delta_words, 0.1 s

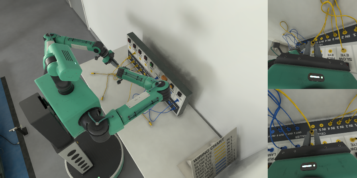R 28 1162 911, 52 76 39, -60 0 80, 13. L -135 1109 1001, 62 76 -17, 26 0 96, 13. Base. Camera 2127, 0 82 57, 100 0 0

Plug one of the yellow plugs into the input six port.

R right 8 down 32 away 8 cw 2 close 13 L left 1 down 1 tipaway 0 close 13 B500500500
